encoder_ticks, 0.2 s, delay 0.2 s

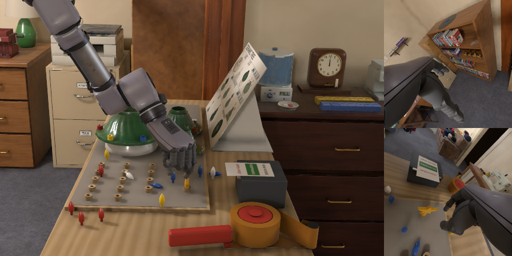R joints -51 49 75 0 -37 128, 58 -711 943, 0 0 -100, -4 -100 0, 13, tips 15 27 125, 22 66 126, 5 44 74, -11 40 66, -27 38 59. L joints -5 128 127 86 -36 55, 488 386 1467, 0 0 -100, -100 0 0, 96, tips 15 12 123, 26 -105 124, 5 -106 125, -16 -106 122, -40 -102 103. Torso joints 803. Base. Camera -838 -1246 1439, 82 46 -34, 50 -87 3
1470,2604,2896,2046,1627,3501,13,15,27,125,22,66,126,5,44,74,-11,40,66,-27,38,59,1991,3507,3498,3024,1642,2671,96,15,12,123,26,-105,124,5,-106,125,-16,-106,122,-40,-102,103,803,0,0,2048

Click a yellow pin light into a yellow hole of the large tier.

1467,2554,2873,2061,1581,3575,13,15,27,125,22,66,126,5,43,74,-11,40,65,-27,38,59,1990,3508,3498,3024,1642,2671,96,15,12,123,26,-105,124,5,-106,125,-16,-106,122,-40,-102,103,804,0,0,2048
